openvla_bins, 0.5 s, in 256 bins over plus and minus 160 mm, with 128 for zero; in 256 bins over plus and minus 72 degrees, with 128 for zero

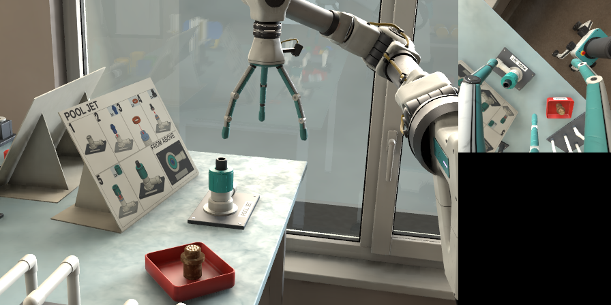R 77 -54 1451, -2 95 31, -1 31 -95, 175, tips 0 -96 200, 84 48 200, -83 48 200. Base. Camera 638, 2 -95 -31

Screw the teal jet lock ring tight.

done
